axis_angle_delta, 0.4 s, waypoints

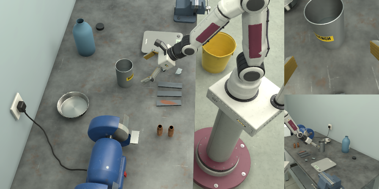R 374 -338 983, 53 -51 -68, -69 -72 0, 144. Camera 995 461 2212, -35 -46 -82, -78 62 -2

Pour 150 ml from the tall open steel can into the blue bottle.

position: 4.9 -4.8 -2.8; rotation: -0.68 -0.73 0.00 13.1; gripper: 14.4
